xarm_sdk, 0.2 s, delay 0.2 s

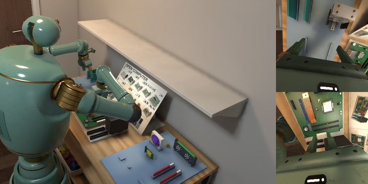R 381 -89 142, 1 4 -100, 96 -28 0, 33. L 547 242 150, 22 -5 -98, -21 -98 0, 106. Base. Camera -404 -942 964, 68 51 -53, 66 -75 11
right.set_servo_cartesian([380.8, -88.8, 142.4, -179.8, -2.2, 74.0])
right.set_gripper_position(252)
left.set_servo_cartesian([547.1, 242.1, 150.1, -180.0, -12.7, -12.0])
left.set_gripper_position(817)
base.move(0.0, 0.0, 0.0)

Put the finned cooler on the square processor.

right.set_servo_cartesian([386.8, -156.3, 150.8, -179.8, -5.8, 74.0])
left.set_servo_cartesian([594.8, 196.1, 146.3, -180.0, -12.4, -12.6])
base.move(0.0, -0.1, 0.0)
